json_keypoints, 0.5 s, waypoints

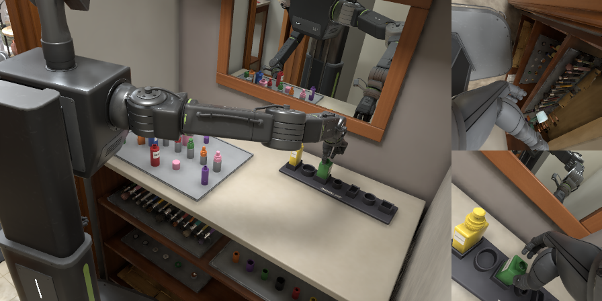R 502 -636 925, 1 0 -100, 95 -32 1, 39, tips 12 12 105, 20 64 106, 5 64 105, -8 36 47, -18 35 43. L 146 114 714, 64 -73 22, -5 25 97, 81, tips 13 10 103, 18 -89 104, 3 -90 105, -11 -90 102, -24 -88 86. Base. Camera -605 -594 1621, 80 23 -56, 32 -94 8
{"right": {"points": [501.2, -635.8, 1044.5, 474.2, -626.2, 924.3, 529.9, -645.1, 924.7], "thumb": [12.1, 12.4, 104.7], "index": [20.2, 63.5, 106.0], "middle": [5.1, 64.0, 105.4], "ring": [-8.5, 36.2, 47.1], "little": [-18.2, 34.8, 43.0]}, "left": {"points": [69.2, 202.0, 687.3, 143.8, 126.6, 762.7, 149.1, 101.7, 665.3], "thumb": [12.7, 10.3, 103.3], "index": [17.7, -89.0, 104.3], "middle": [3.3, -89.5, 105.3], "ring": [-10.5, -90.1, 102.1], "little": [-23.6, -87.9, 85.7]}, "base": [0.0, 0.0, 0.000]}

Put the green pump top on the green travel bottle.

{"right": {"points": [489.2, -563.0, 1097.1, 457.1, -564.5, 976.9, 523.2, -561.2, 977.4], "thumb": [12.1, 10.0, 104.7], "index": [20.2, 69.3, 105.9], "middle": [5.0, 68.4, 105.4], "ring": [-8.4, 34.3, 52.7], "little": [-18.3, 32.8, 48.3]}, "left": {"points": [69.2, 202.1, 687.1, 143.8, 126.9, 762.6, 149.0, 101.7, 665.3]}, "base": [0.1, 0.1, 0.000]}
